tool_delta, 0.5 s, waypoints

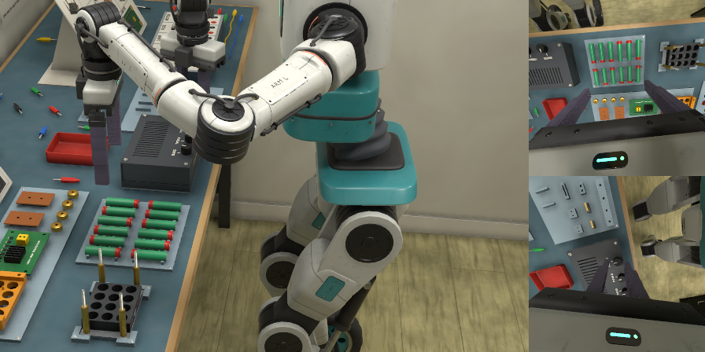R -120 875 1656, 0 100 0, 89 0 -46, 36. L -251 818 1364, 0 100 0, -1 0 -100, 128. Base. Camera 984, 2 53 85, 100 -4 0

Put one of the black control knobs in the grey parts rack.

R501501524 L500500500500500500500 B500500500
